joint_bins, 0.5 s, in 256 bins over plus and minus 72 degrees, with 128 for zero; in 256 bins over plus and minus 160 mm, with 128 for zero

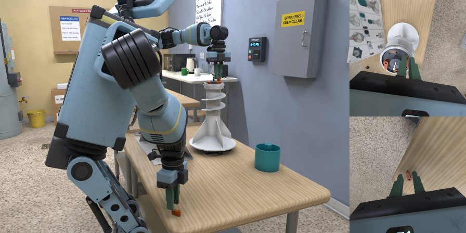R joints 86 104 -130 137 -144 46 100, 124 -426 40, 0 0 -100, 74 67 0, 25. L joints 127 16 -96 77 105 -92 -40, 544 64 367, 0 0 -100, 98 -17 0, 8. Torso joints 452. Base. Camera -125 -1123 494, 34 91 -24, 94 -35 -1

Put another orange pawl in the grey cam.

128 128 128 128 128 128 128 58 127 128 128 129 127 129 129 0 128 128 128 128
